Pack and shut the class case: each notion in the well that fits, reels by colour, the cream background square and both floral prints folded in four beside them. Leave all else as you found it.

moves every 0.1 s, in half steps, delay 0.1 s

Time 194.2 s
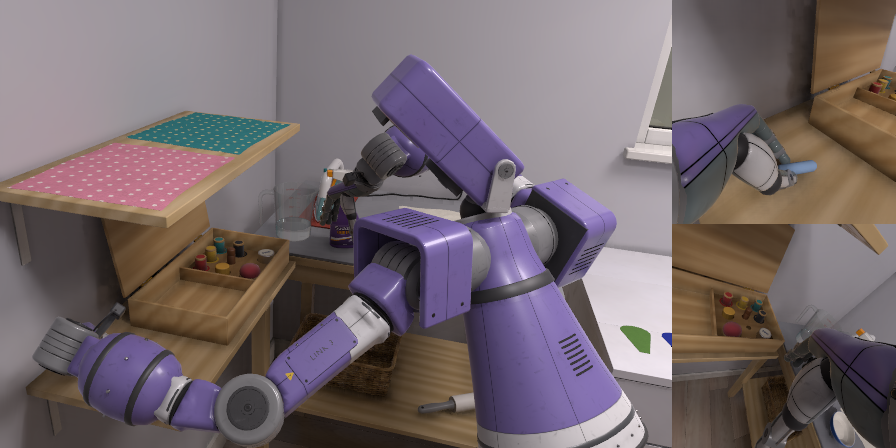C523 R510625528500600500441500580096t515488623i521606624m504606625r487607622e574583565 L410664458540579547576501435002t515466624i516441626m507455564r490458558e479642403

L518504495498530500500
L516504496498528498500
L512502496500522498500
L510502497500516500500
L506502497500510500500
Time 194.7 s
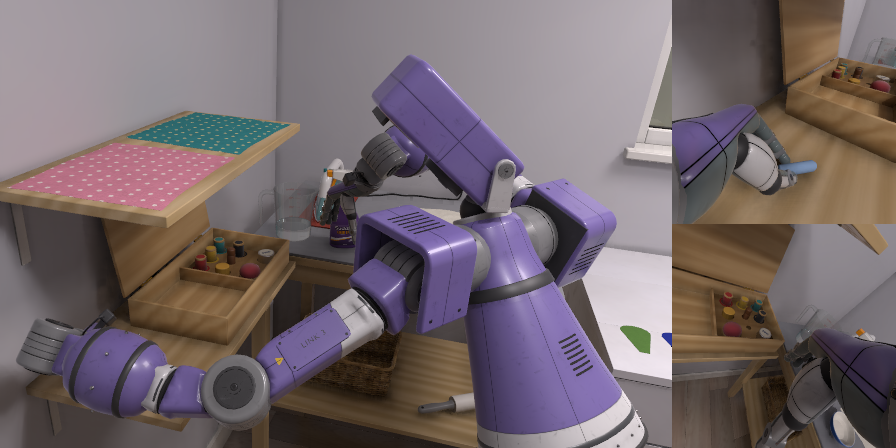C523 R510625528500600500441500580096t515488623i521606624m504606625r487607622e574583565 L415665457551579536557500418002t515466624i516441626m507455564r490458558e474637407

L504502499500506500500
hold
hold
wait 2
L500502500
L500504500
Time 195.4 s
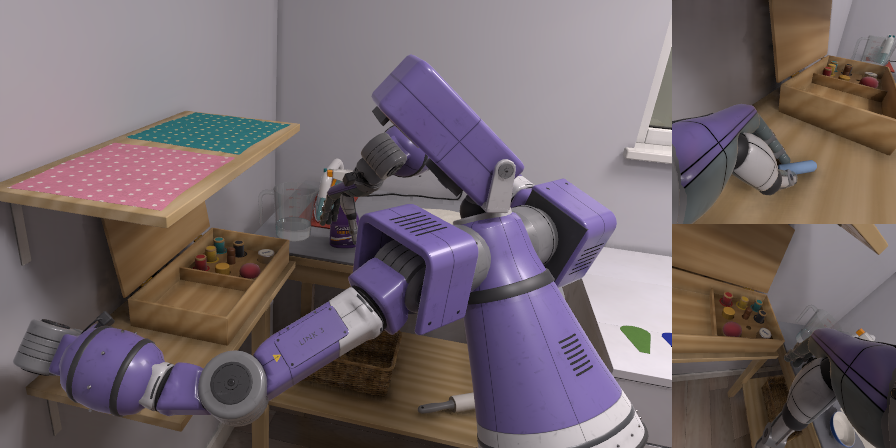C523 R510625528500600500441500580096t515488623i521606624m504606625r487607622e574583565 L416666456552579533553500415002t515466624i516441626m507455564r490458558e473637408

L502506500
L502506500
L500504500
L498502500
hold
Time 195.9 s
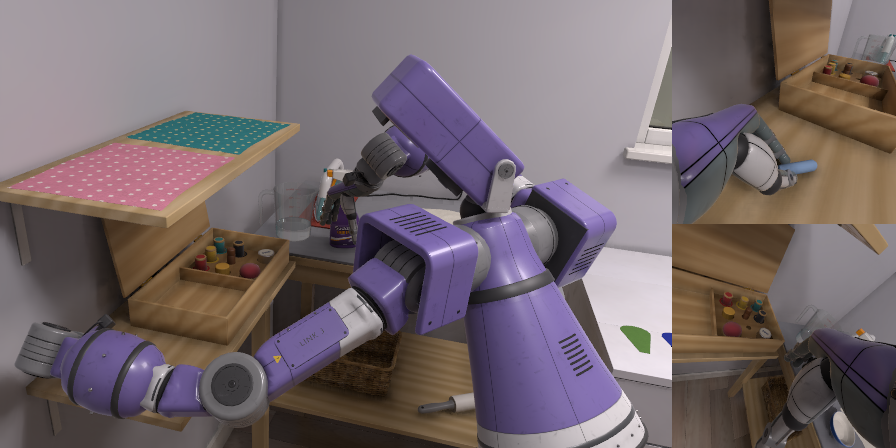C523 R510625528500600500441500580096t515488623i521606624m504606625r487607622e574583565 L416667456552579533553500415002t515466625i516441626m507455564r490458558e474637408

L500502500
L500500500
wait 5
Lt500496499i500504499
Lt499500500i500501500
Lt500501500i500499500
Lt500502500i500498500
Lt500502500i500498500
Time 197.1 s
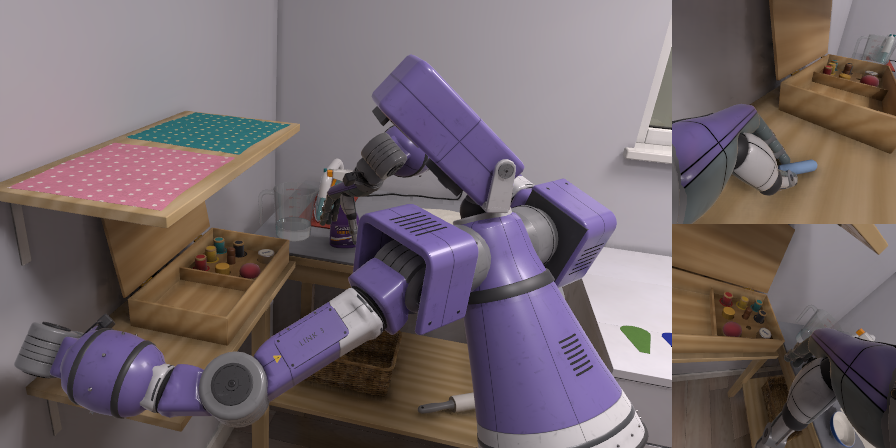C523 R510625528500600500441500580096t515488623i521606624m504606625r487607622e574583565 L416667457552579533553500415004t515467625i515440626m507455564r490458558e474637408

Lt500503500i499497500
Lt500507500i499493500m500500502r500501503
Lt500505500m500499504r500501505
Li500496499m500501506r500501506
Lm500500504r500501505
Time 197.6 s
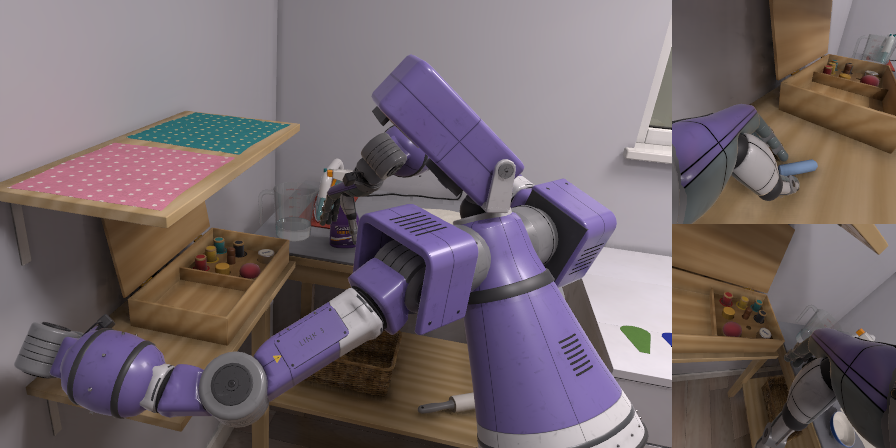C523 R510625528500600500441500580096t515488623i521606624m504606625r487607622e574583565 L416667457552579533553500415015t515474625i515433626m507455567r490459561e474637408

hold
Lm499501504
Lr500500501
hold
Lm500500502
hold
L500498500
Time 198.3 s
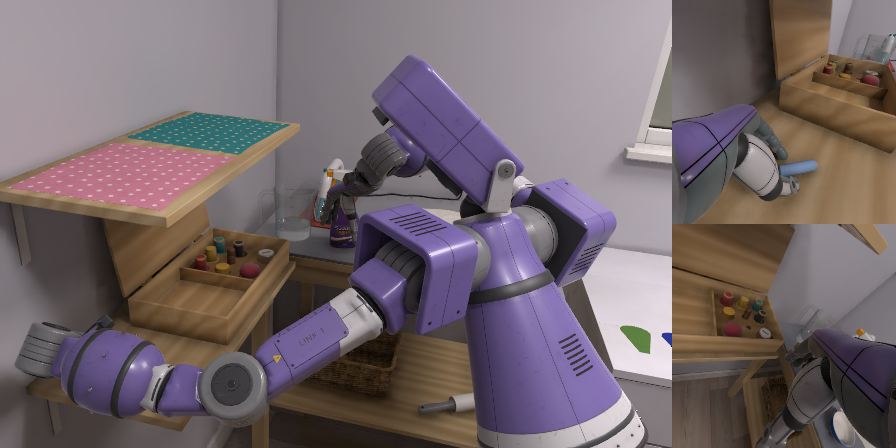C523 R510625528500600500441500580096t515488623i521606624m504606625r487607622e574583565 L416667457552579533553500415014t515474625i515432625m506457574r490460566e474637408

L500494500
L500488500498500500500
L500482500498500502500
L502480502495500509500
L507486503488500518500
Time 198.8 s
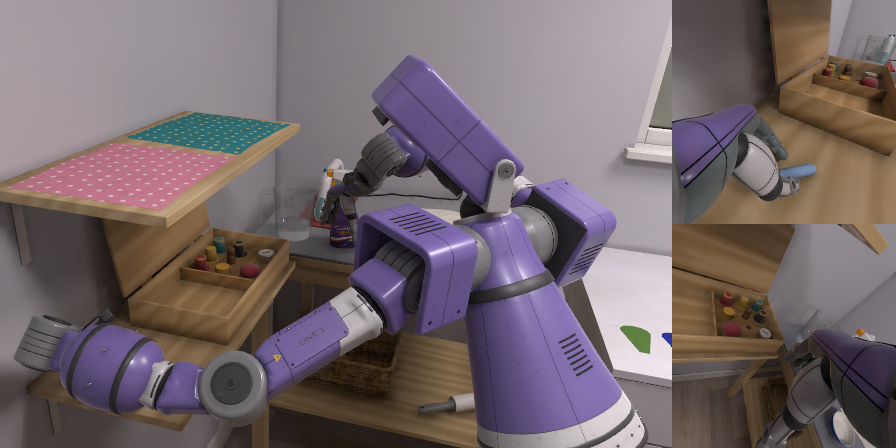C523 R510625528500600500441500580096t515488623i521606624m504606625r487607622e574583565 L416664457551580532553500415014t515474625i515432625m506457574r490460566e473637407

L509490505483500525500
L509494507482500527500
L509494507482500527500
L511496506484500527500
L511496506484500527500
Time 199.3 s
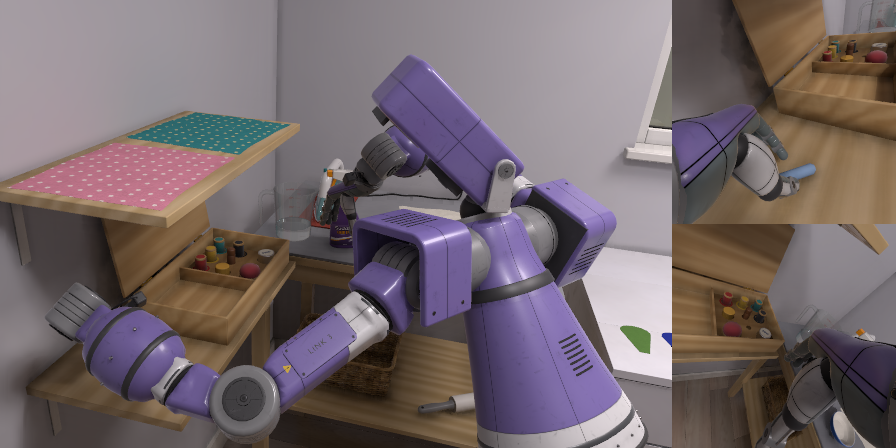C523 R510625528500600500441500580096t515488623i521606624m504606625r487607622e574583565 L417662457531593519553500415014t515474625i515432625m506457574r490460566e478638401

L511496506482500529500
L509496507482500529500
L509498507484500527500
L509500505483500525500
L509502505482500527500
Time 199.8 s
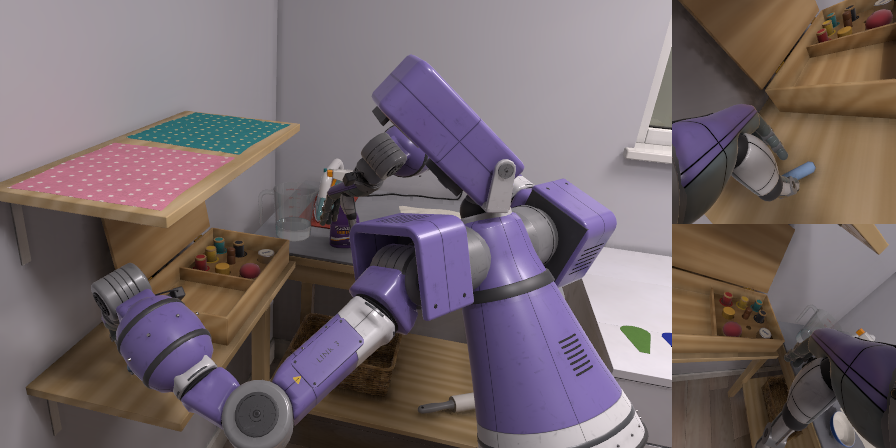C523 R510625528500600500441500580096t515488623i521606624m504606625r487607622e574583565 L419662458505600503553500415014t515474625i515432625m506457574r490460566e483641397

L509502507482502527500
L511502506484502527500
L511502506484500527500
L509502507484500527500
L509504507482500527500
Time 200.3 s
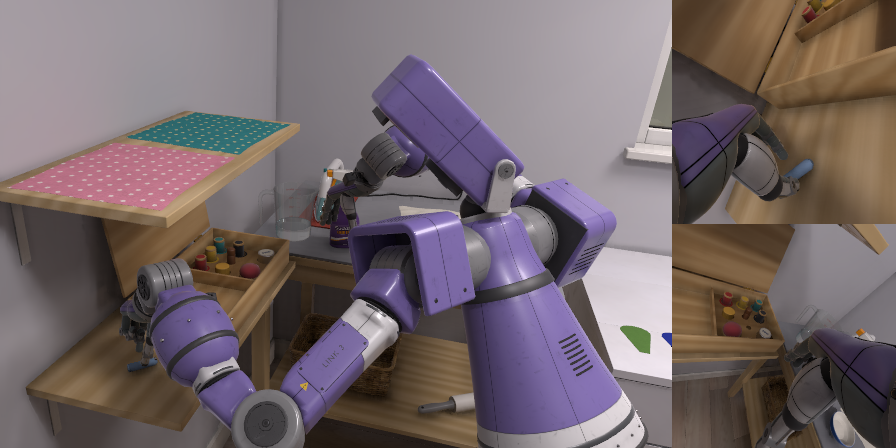C523 R510625528500600500441500580096t515488623i521606624m504606625r487607622e574583565 L421662459480597487553500415014t515474625i515432625m506457574r490460566e487643394

L509504507482500527500
L509504507482500527500
L509506507484500527500
L509506507484500529500
L509506507482500529500
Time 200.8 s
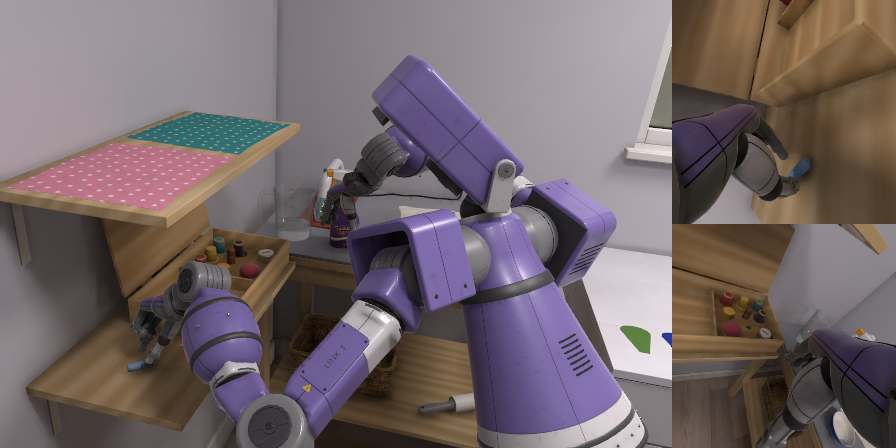C523 R510625528500600500441500580096t515488623i521606624m504606625r487607622e574583565 L422663461457586472553500415014t515474625i515432625m506457574r490460566e490643392

L509506505483500525500
L507504503487502520500
L505504503490502514500
L504504501493500509500
L502502502497500507500
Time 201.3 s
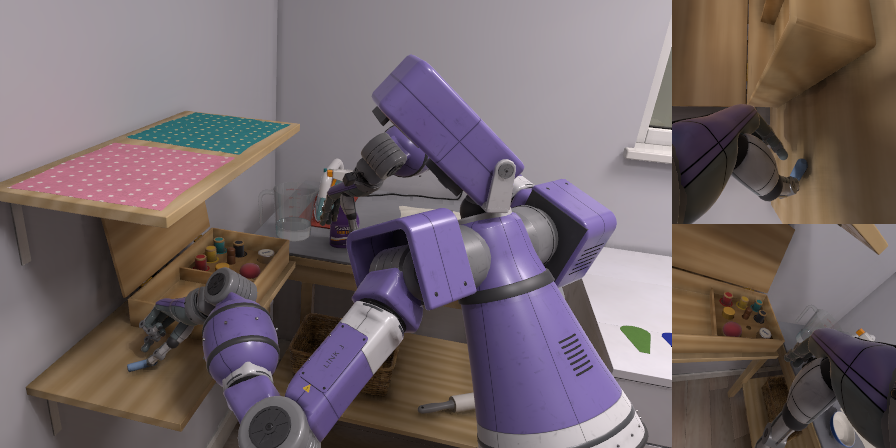C523 R510625528500600500441500580096t515488623i521606624m504606625r487607622e574583565 L423664461441572463553499415014t515474625i515432625m506457574r490460566e491644392

hold
L500500500
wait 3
L502504498
L504506497
L504508499
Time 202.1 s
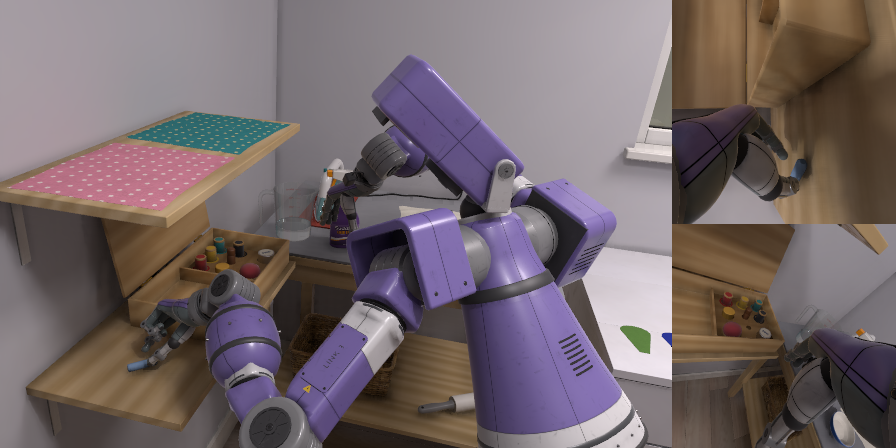C523 R510625528500600500441500580096t515488623i521606624m504606625r487607622e574583565 L424664461440571463553500415014t515474625i515432625m506457574r490460566e492645391

L502508500
L502508498
L502508498
L502508500
L500508500
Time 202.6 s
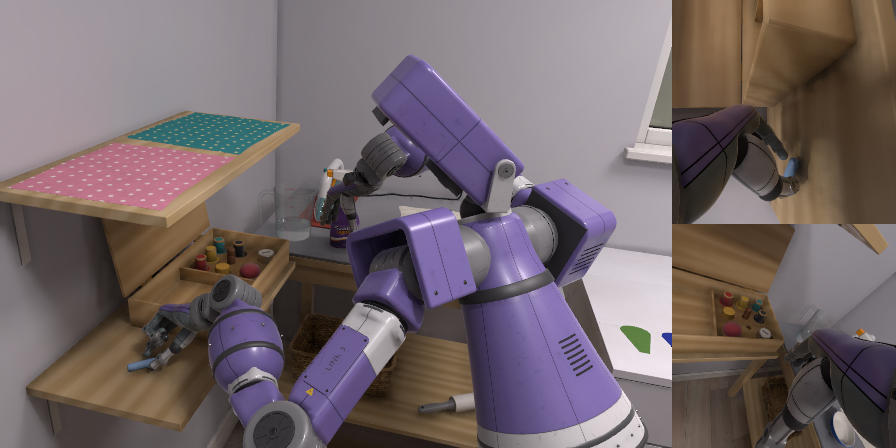C523 R510625528500600500441500580096t515488623i521606624m504606625r487607622e574583565 L424666461440571463553500415014t515474625i515432625m506457574r490460566e493646391

L500508500
L500506500
L500504500
hold
hold
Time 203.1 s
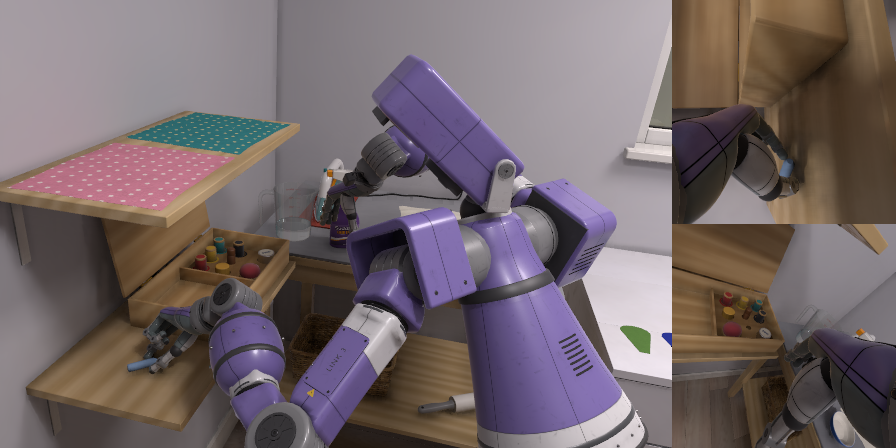C523 R510625528500600500441500580096t515488623i521606624m504606625r487607622e574583565 L424668461440571463553500415014t515474625i515432625m506457574r490460566e494646391

L496502501t501496499i500502500
L494502501t501494499i500504500
Lt501494500
Li500504500
Lt500497500i500505500
Lt500495500
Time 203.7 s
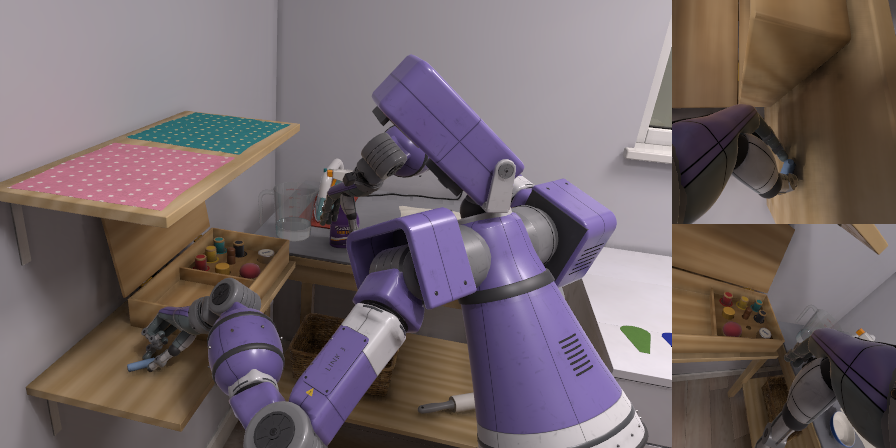C523 R510625528500600500441500580096t515488623i521606624m504606625r487607622e574583565 L424668461440571463553500415008t515469625i515435625m506457574r490460566e493646391

Li501505500
Lt501496500i501506500
Lt501499499i501503499
Lt501494498i501507498m500500498r500500499
Lt501492497i501508497m500500497r500500497
